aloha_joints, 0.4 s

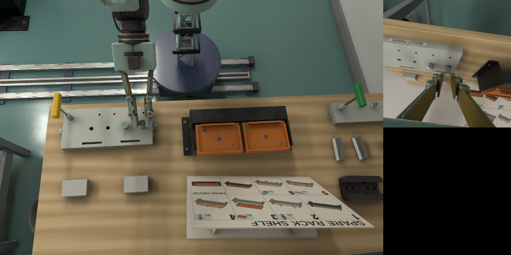R joints 28 62 143 -22 -73 -12, 673 -204 77, 77 0 -64, 0 100 0, 24. Torso joints 310. Base. Camera 977 -108 871, -32 8 -94, 7 100 6
[0.490, 1.089, 2.496, -0.389, -1.275, -0.209, 0.13, 0.310, 0.000, 0.000, 0.000]

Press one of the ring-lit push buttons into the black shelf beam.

[0.398, 0.913, 2.520, -0.235, -1.019, 0.064, 0.00, 0.310, 0.000, 0.000, 0.000]
